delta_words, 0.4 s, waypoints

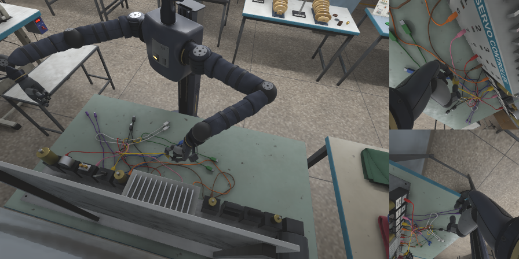R -681 709 621, 84 34 -41, -31 94 15, 10, tips 18 29 107, 18 65 108, 6 43 74, -10 41 66, -22 40 59. L -83 734 369, -92 39 9, -38 -91 15, 4, tips 19 -33 107, 18 -60 109, 7 -45 63, -11 -43 56, -22 -42 51. Base. Camera 862, 4 82 57, 100 -5 0

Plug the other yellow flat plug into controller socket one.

R right 0 open 1t500500499i500501500m500500500r500500500l500500500 L right 11 up 5 near 2 close 4t502480487i504519487m500500500r500500500l500500500 B500500500
